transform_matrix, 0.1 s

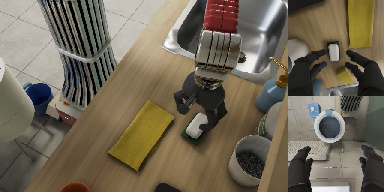R 532 -243 206, 0 0 -100, 0 100 0, 126, tips 18 -74 147, 18 74 147, -18 74 147, -18 -74 147. L 362 708 106, 0 0 -100, -28 -96 0, 50, tips 18 33 147, 18 -33 146, -18 -33 147, -18 33 147. Camera 713 750 706, -47 -26 -84, -47 88 -2
right matrix: -1.000 0.002 -0.002 0.532 0.002 1.000 0.000 -0.243 0.002 0.000 -1.000 0.206; gripper: 0.126; thumb: 0.018 -0.074 0.147; index: 0.018 0.074 0.147; middle: -0.018 0.074 0.147; ring: -0.018 -0.074 0.147
left matrix: 0.961 -0.277 0.003 0.362 -0.277 -0.961 -0.004 0.708 0.004 0.003 -1.000 0.106; gripper: 0.050; thumb: 0.018 0.033 0.147; index: 0.018 -0.033 0.146; middle: -0.018 -0.033 0.147; ring: -0.018 0.033 0.147

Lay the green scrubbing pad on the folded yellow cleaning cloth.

right matrix: -1.000 0.002 -0.001 0.532 0.002 1.000 0.000 -0.243 0.001 0.000 -1.000 0.206
left matrix: 0.983 -0.184 0.002 0.350 -0.184 -0.983 -0.004 0.719 0.003 0.004 -1.000 0.098
